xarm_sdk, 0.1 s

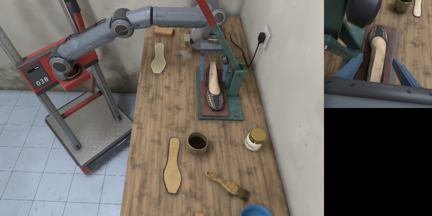R 753 451 85, 40 -36 -84, -69 -72 -1, 93. Camera 1174 -250 931, -44 39 -81, 67 74 -1
arm.set_servo_cartesian([752.6, 451.4, 84.9, -179.1, -32.6, -44.2])
arm.set_gripper_position(615)

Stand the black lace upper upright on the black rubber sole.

arm.set_servo_cartesian([735.7, 458.0, 122.7, -179.1, -32.6, -44.2])
